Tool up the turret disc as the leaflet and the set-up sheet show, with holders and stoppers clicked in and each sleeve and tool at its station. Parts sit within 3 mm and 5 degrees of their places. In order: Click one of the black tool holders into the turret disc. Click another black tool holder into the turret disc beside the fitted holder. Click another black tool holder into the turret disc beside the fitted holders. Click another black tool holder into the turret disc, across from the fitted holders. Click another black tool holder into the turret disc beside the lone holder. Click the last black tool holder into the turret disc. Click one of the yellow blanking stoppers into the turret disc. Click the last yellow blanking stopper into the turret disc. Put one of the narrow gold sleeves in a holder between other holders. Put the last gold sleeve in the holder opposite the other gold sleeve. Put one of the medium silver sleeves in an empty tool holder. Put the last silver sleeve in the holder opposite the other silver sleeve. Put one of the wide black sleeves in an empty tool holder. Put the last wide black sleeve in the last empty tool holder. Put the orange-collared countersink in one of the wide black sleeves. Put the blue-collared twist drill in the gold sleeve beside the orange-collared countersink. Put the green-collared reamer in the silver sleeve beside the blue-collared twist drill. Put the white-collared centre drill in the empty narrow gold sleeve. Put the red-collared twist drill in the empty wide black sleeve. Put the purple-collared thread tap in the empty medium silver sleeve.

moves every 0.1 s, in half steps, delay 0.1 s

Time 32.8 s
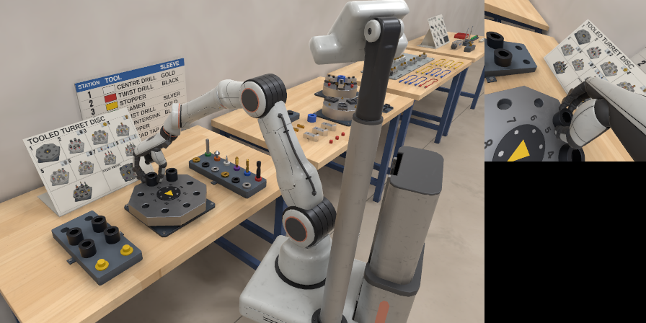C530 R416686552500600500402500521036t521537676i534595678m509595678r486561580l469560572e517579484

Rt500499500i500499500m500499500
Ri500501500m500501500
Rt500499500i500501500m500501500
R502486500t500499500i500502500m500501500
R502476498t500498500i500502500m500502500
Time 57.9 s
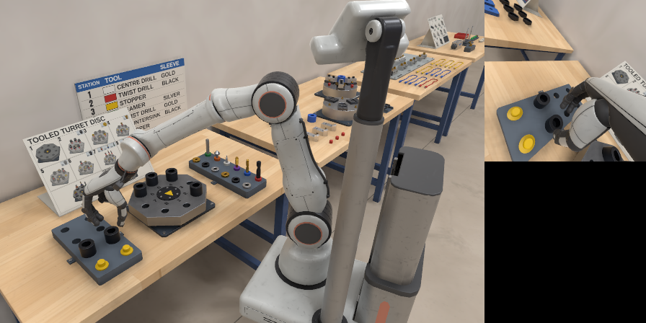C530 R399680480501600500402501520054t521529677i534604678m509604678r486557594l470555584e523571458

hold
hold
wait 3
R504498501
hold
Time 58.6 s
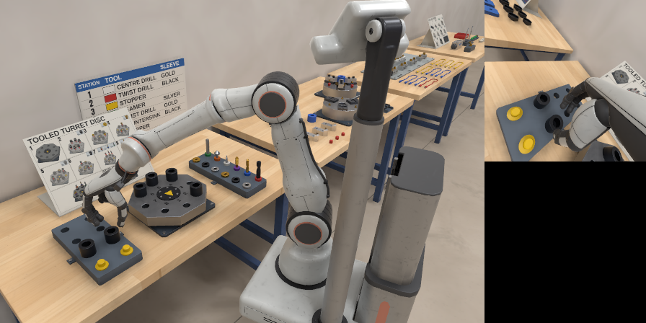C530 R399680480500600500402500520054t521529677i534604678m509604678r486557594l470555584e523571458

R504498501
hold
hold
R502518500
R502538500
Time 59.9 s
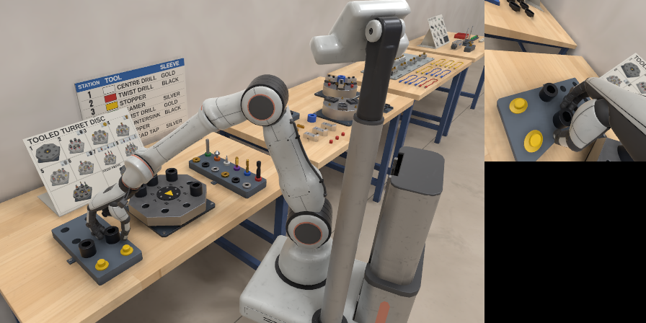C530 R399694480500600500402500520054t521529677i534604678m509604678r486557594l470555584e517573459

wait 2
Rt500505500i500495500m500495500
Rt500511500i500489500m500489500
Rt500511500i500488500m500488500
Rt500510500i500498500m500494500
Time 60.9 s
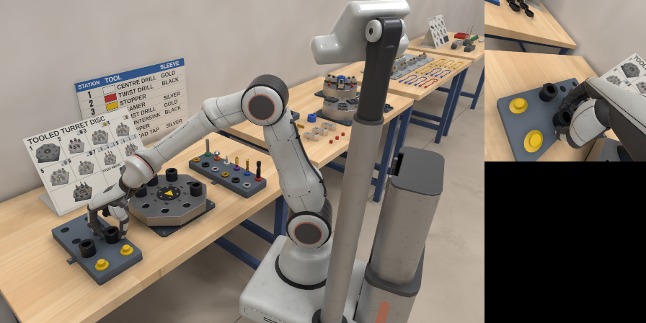C530 R399694480500600500402500520036t521538676i534596678m509596677r486557590l470555581e517573459

R502492500t504542485i497478494m499479492r500500496l501501496
R502486500t504541485r500501496
R500474502r500501496l500501497
R500462502r500501496l500501497
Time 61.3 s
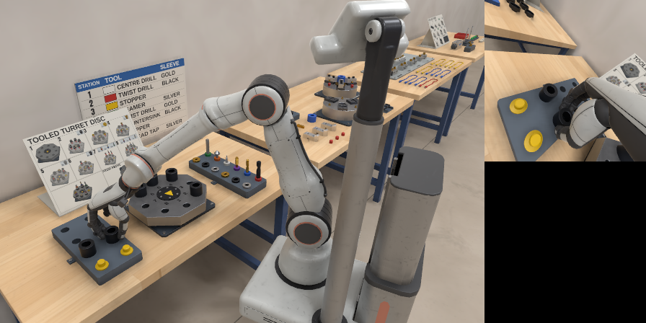C530 R399692480500600500402500520036t521538676i534596678m508596677r486558585l470557577e518573459

R502450502
R505446503r499501496l500501497
R517448511
R535456521
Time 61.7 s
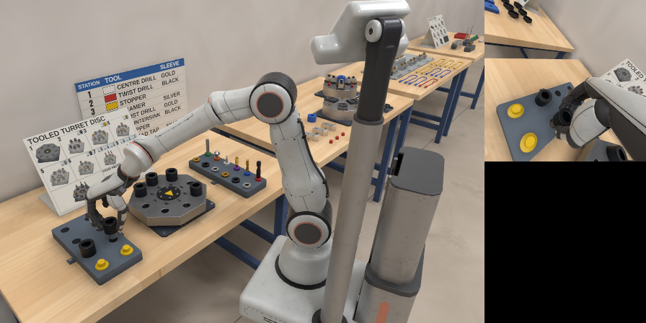C530 R401682481500600500402500520036t521538676i534596678m508596677r486558581l469558573e524571458

R552464534i497477493r500502499l500501499
R569472545
R578478553
R581482555
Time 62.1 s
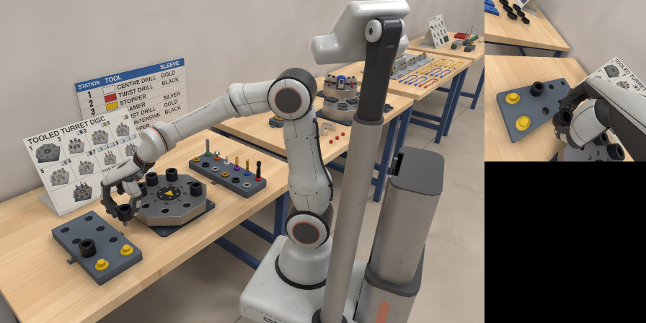C530 R414676490499600500402499520036t521538676i534595678m508596677r486560580l469559572e536568457

R583484556
R587484558
R585484556
R585486556
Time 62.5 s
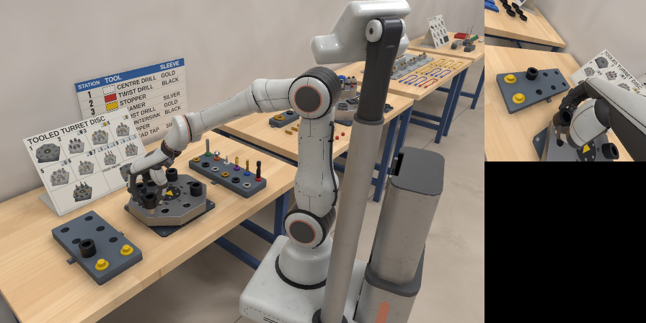C530 R433673503499600500402499520036t521538676i534595678m508596677r486560580l469559572e547567453

R580488553
R578488553
R567494545
R552504536
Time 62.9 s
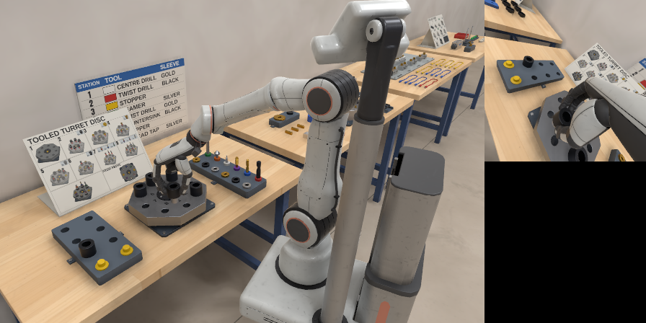C530 R449671514498600500402498520036t521538676i534595678m508596677r486560580l469559572e553567449

R538512525
R521514514
R509510504
hold
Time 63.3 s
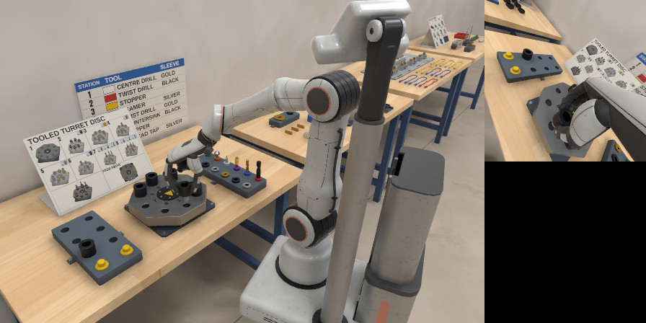C530 R454674517500600500402500520036t521538676i534595678m508596677r486560580l469559572e552567449

R500498500
hold
hold
hold
hold
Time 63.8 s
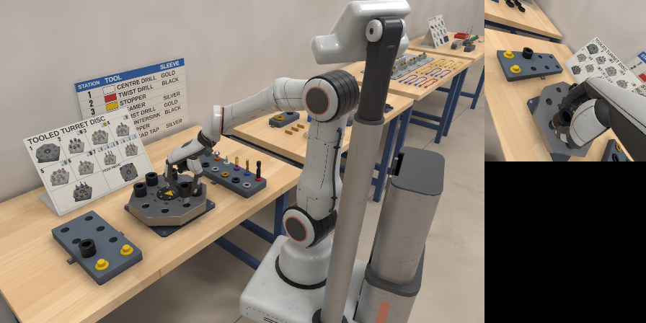C530 R454675517500600500402500520036t521538676i534595678m508596677r486560580l469559572e552567449

hold
hold
R500496498
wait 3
R502510500
R504522499
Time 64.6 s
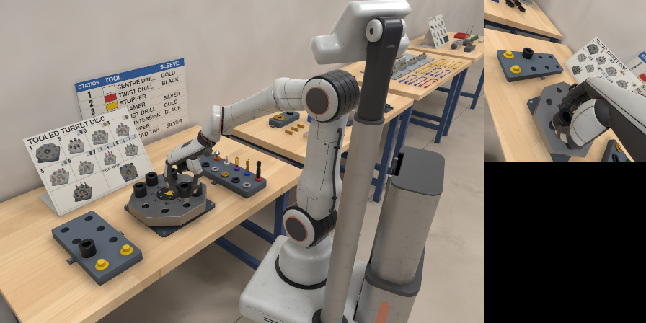C530 R454675517500600500402500520036t521538676i534595678m508596677r486560580l469559572e552567449

R504522499
R502516500
R502518500
R502524500
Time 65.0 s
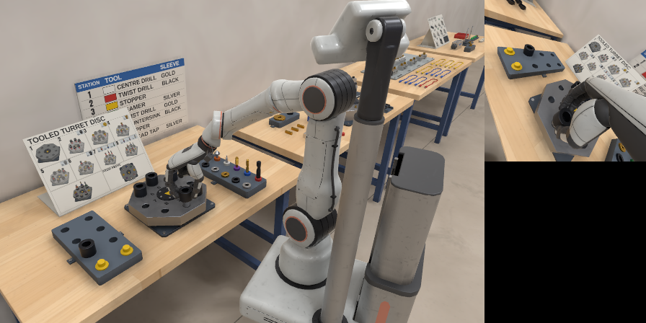C530 R454680517500600500402500520036t521538676i534595678m508596677r486560580l469559572e550566451

R502528500
R502526500
R500514500
hold
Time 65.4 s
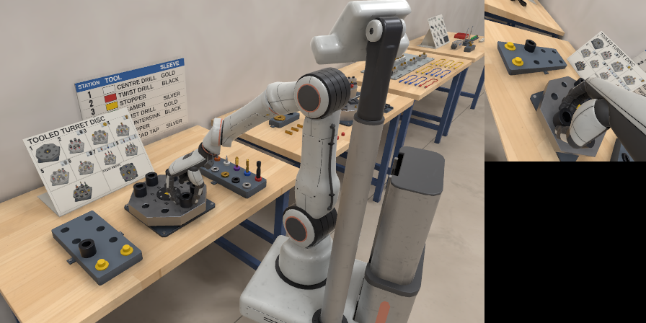C530 R454686517500600500402500520036t521538676i534595678m508596677r486560580l469559572e548566454

hold
R502512500
R502522500
R502530500
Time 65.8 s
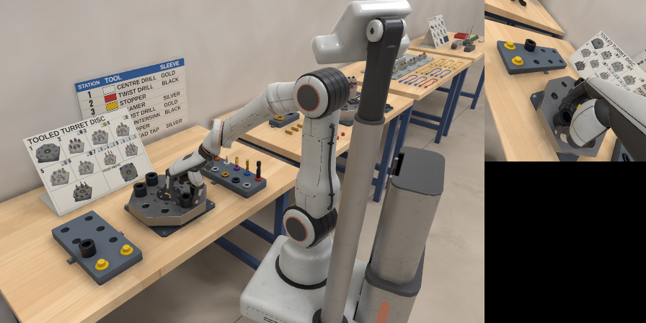C530 R454686518500600500402500520036t521538676i534595678m508595677r486560580l469559572e547566454

R502536500
hold
hold
R504514497
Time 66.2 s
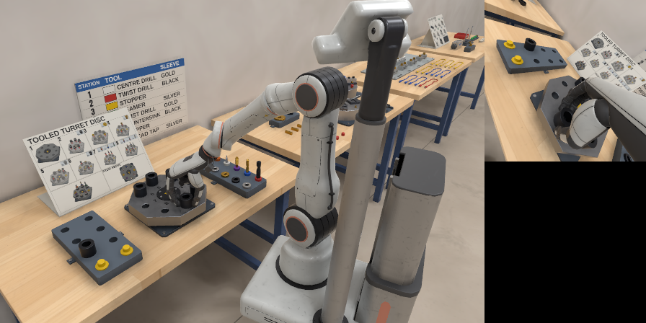C530 R454688518499600500402499520035t521537676i535593677m508594676r486560580l469559572e547566455

R504500497
R502490500
R502482500
R502480500
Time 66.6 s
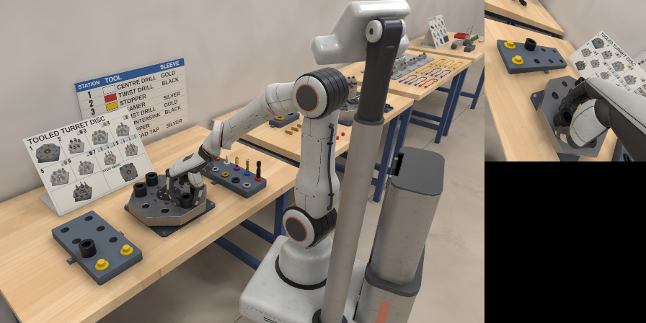C530 R454687518500600500402500520036t521537676i535594678m508595677r486560580l469559572e548567454

R502482500
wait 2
R502488500t502522494i498489497m500490497
Rt500499500i500499500m500499500
R500490500i500501500m500501500
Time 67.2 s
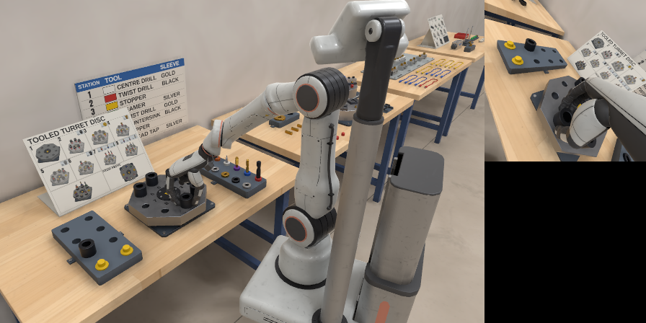C530 R454687518500600500402500520037t521537676i535595678m508596678r486560580l469559572e548567453

R502492500t500499500i500502500m500501500
R504492497t500500499i500502500m500502500
R502482498t500499500i500503500m500503500
R493466493t500492500i499508500m500509500r500500504l501498503
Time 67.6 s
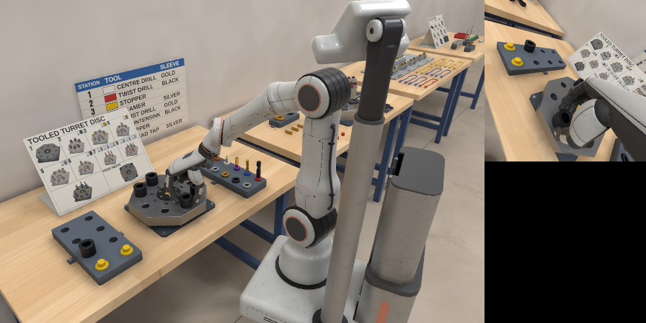C530 R454684517500600500402500520042t521534676i535597678m508598678r486560580l469559572e549566452

R483458485t500493500i499507500m501509500r500498505l501496505
R463462471i499504500m501504500r500496506l501497507
R444470456t500499500m501499500r500498507l500499504
R427482444t501501500r500499506l501500503
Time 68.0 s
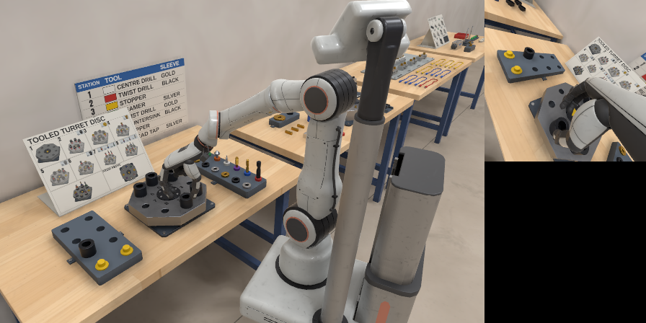C530 R448676513500600500402500520056t521527676i534604678m509606678r486557586l469556579e551566450

R420492439r500501505l501500502
R418498437r500500503l501500502
R417500435r500500503l500500503
R417502435
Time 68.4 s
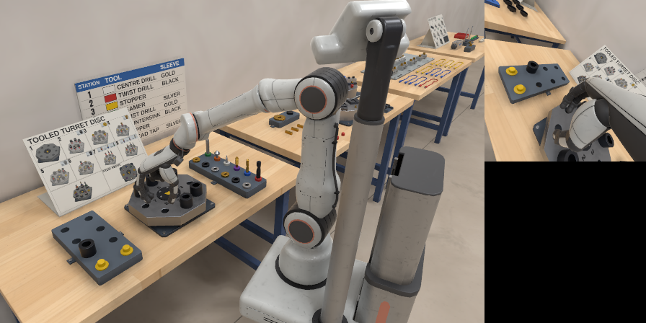C530 R430674500501600500402501520055t522528676i534604678m509605678r486557592l470556582e545567454

R417502435l500500503
R420502437
R419502435
R420502437
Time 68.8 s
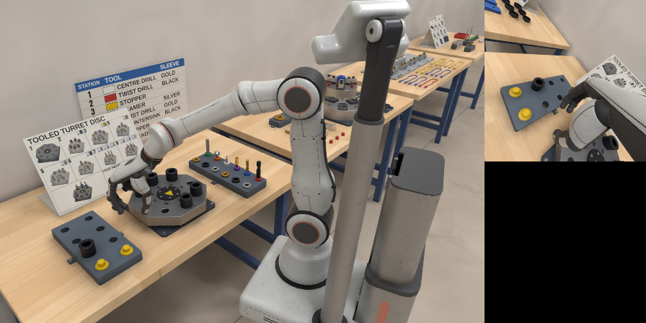C530 R412675485501600500402501520055t522528676i534604678m509605678r486557594l470556585e533568456

R418502437
R420504439
R429506445
R441512453
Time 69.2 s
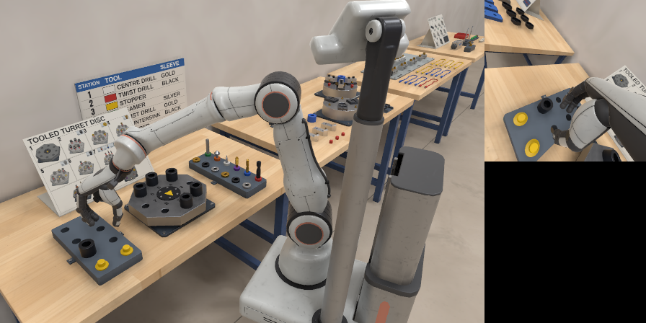C530 R394676471501600500402501520055t522528676i534604678m509605678r486557594l470556585e519572456

R458516466
R478518480
R493516493
R500510500
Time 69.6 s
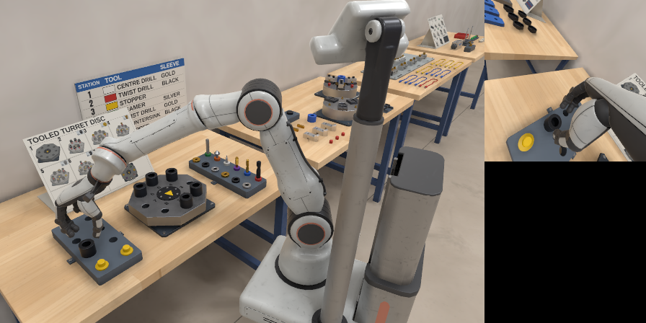C530 R385679464501600500402501520055t522528676i534604678m509604678r486557594l470556585e513575455

R502502502500500502500
hold
hold
hold
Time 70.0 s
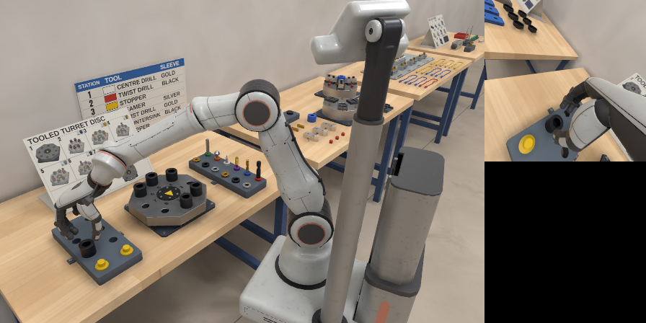C530 R385680464500600500402500520055t522528676i534604678m509604678r486557594l470556585e513575455

hold
hold
R505496503
hold
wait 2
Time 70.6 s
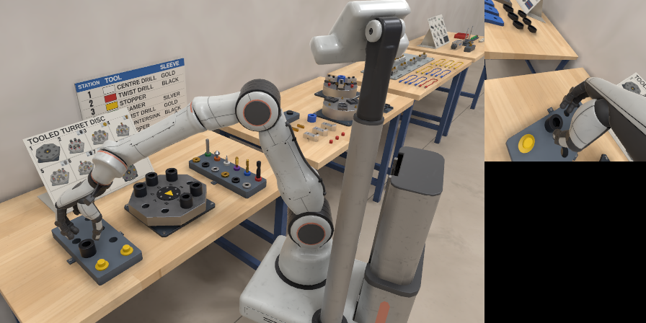C530 R385680465500600500402500520055t522528676i534604678m509604678r486557594l470556585e513575455

R504516501
R504536499
R504548499
R502546500
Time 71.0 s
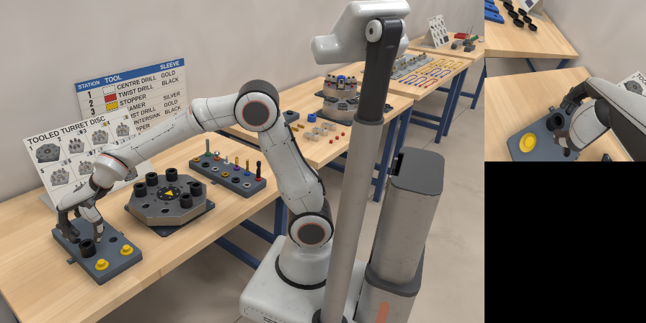C530 R385686465500600500402500520055t522528676i534604678m509604678r486557594l470556585e510576455

R502536502
R504526501
R504512501
hold
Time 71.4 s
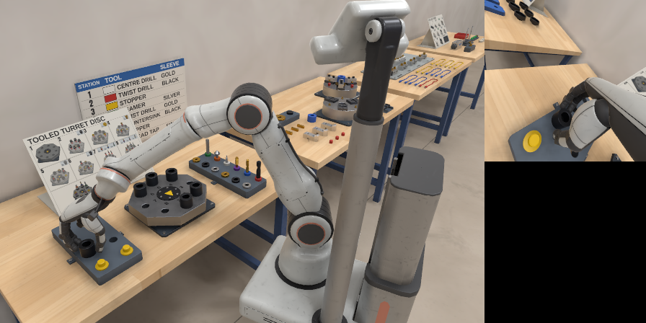C530 R386693465500600500402500520055t522528676i534604678m509604678r486557594l470556585e508577455

hold
Rt500502500i500496500m500497500
Rt500508500i500491500m500492500
Rt500511500i500487500m500488500
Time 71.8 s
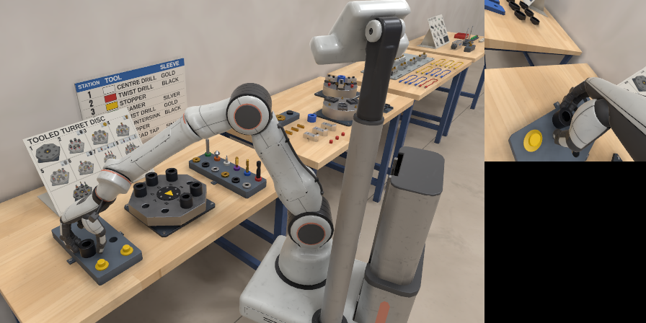C530 R386693465500600500402500520048t522531676i534600678m509601678r486557594l470556585e508577455

Rt500511500i500494500m500488500
Rt500498500i499498499m500500499
Rt501514496i498491497m500494496r500500498l501500498
Rt503531490i497483494m499486493r500500496l501500496
Rt504542485i497477493m499480492r500500496
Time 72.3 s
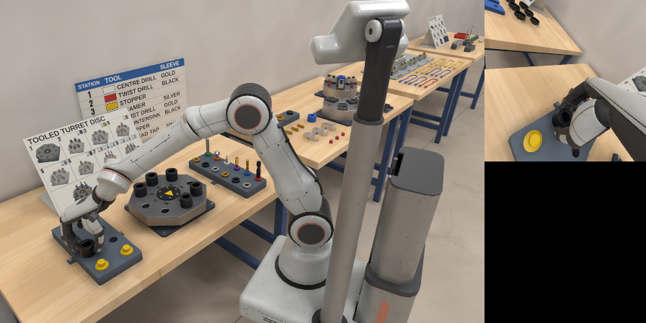C530 R385693465500600500402500520038t522537676i534596678m509596677r486557593l470556584e508577455

Rt504540486r500500496l501501496
R502490502t504540485i497476493m500480492r500500496l501501496
R502480502r500500496
R502466502r499501496l500501497
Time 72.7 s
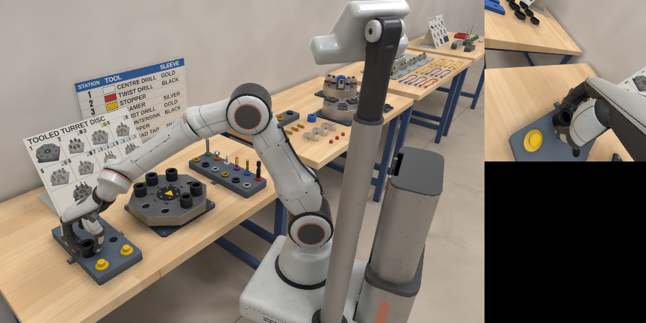C530 R386693465500600500402500520036t522538676i534596678m509596677r487557587l470557578e508577455

R502454502r499501496l500501497
R503448504
R507446507r500501497l500501497
R524448519
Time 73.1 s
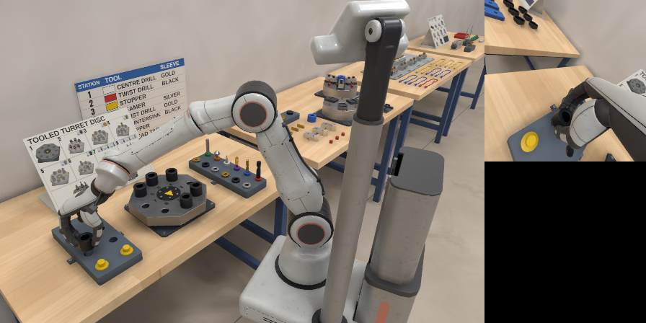C530 R386684465500600500402500520036t522538676i534596678m509596677r486557583l470558575e513575455

R542460534
R559470549r499502498l500501499
R567476560
R575480564
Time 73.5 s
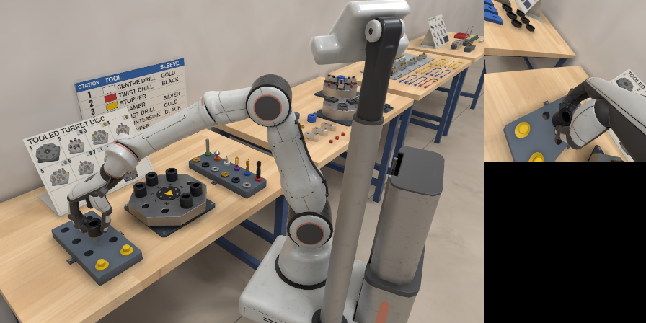C530 R396677474500600500402500520036t522538676i534596678m509596677r486559580l469559573e524570456

R577482566r500502499
R579484565
R579484567
R577484566
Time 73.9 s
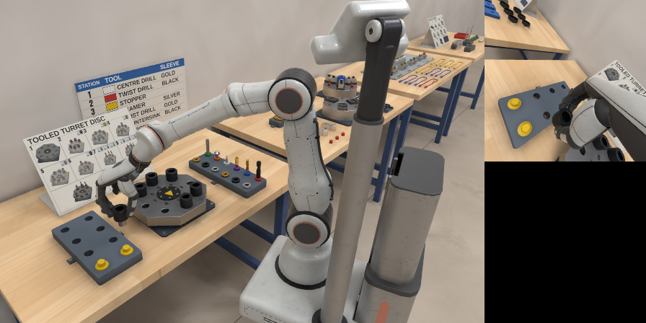C530 R412674488499600500402499520036t521538676i534596678m509596677r486561579l469560573e537568456

R577486568
R575488564
R569490557
R557498548
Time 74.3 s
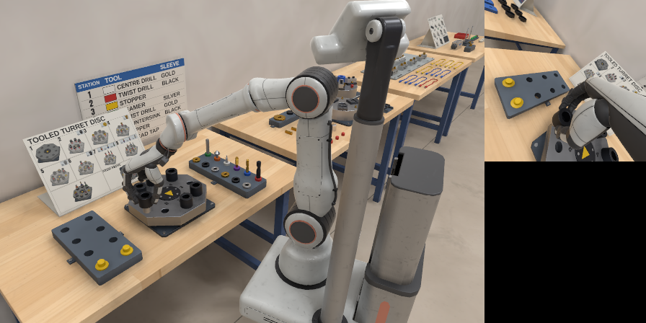C530 R428671502499600500402499520036t521538676i534596678m509596677r486561579l469560573e546567454

R545508538
R527514523
R512512510
R505506503
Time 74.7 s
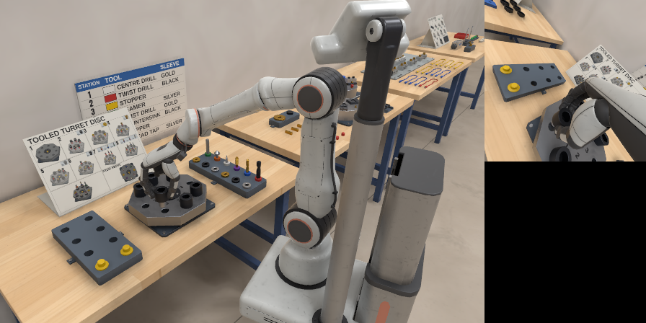C530 R436674509499600500402499520036t521538676i534596678m509596677r486561579l469560573e546567454

hold
hold
hold
hold
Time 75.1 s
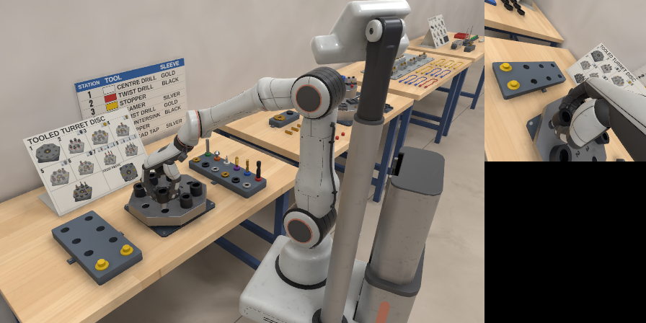C530 R436675509500600500402500520036t521538676i534596678m509596677r486561579l469560573e546567454

hold
hold
R500496498
hold
hold
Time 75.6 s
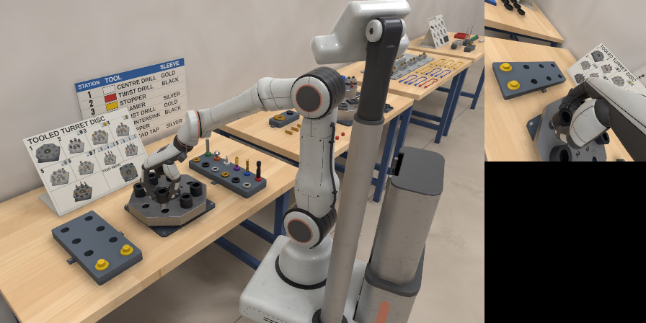C530 R436675509500600500402500520036t521538676i534596678m509596677r486561579l469560573e546567454

R502496500
hold
R502498500
R504508501t505541485m499480493
R505520503
R504522501
R502516500
